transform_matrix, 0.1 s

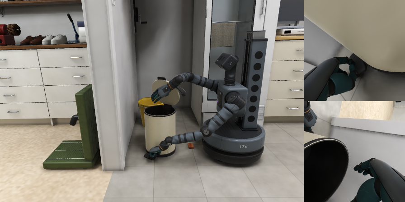R 548 -31 448, 29 -73 -62, 80 54 -25, 95, tips 15 -8 124, 21 100 126, 4 103 126, -13 103 122, -28 101 104. L 593 125 20, 11 4 -99, -84 54 -7, 0, tips 33 -78 94, 29 -110 121, 5 -41 64, -10 -38 59, -22 -37 55. Camera 549 1454 898, 4 -95 -30, -100 -3 -3
right matrix: -0.519 0.803 0.292 0.548 0.423 0.538 -0.729 -0.031 -0.743 -0.255 -0.619 0.448; gripper: 0.095; thumb: 0.015 -0.008 0.124; index: 0.021 0.100 0.126; middle: 0.004 0.103 0.126; ring: -0.013 0.103 0.122; little: -0.028 0.101 0.104
left matrix: -0.536 -0.837 0.110 0.593 -0.840 0.542 0.036 0.125 -0.090 -0.073 -0.993 0.020; gripper: 0.000; thumb: 0.033 -0.078 0.094; index: 0.029 -0.110 0.121; middle: 0.005 -0.041 0.064; ring: -0.010 -0.038 0.059; little: -0.022 -0.037 0.055

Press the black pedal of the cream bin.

right matrix: -0.536 0.794 0.287 0.532 0.443 0.554 -0.705 -0.019 -0.718 -0.251 -0.649 0.443; thumb: 0.015 -0.008 0.125; index: 0.021 0.102 0.126
left matrix: -0.540 -0.837 0.087 0.589 -0.836 0.546 0.053 0.126 -0.092 -0.044 -0.995 0.014; index: 0.029 -0.105 0.123; ring: -0.010 -0.038 0.060; little: -0.021 -0.037 0.055
